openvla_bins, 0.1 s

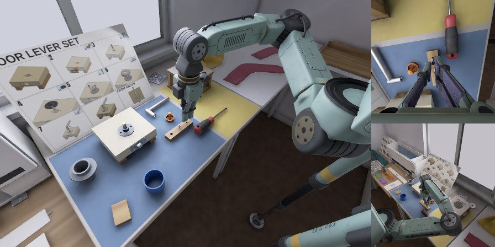R 2 -33 617, -5 66 75, 60 62 -51, 8. Base. Camera 504, 4 -67 -75

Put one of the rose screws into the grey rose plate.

125 119 115 128 129 128 0 128 128 128
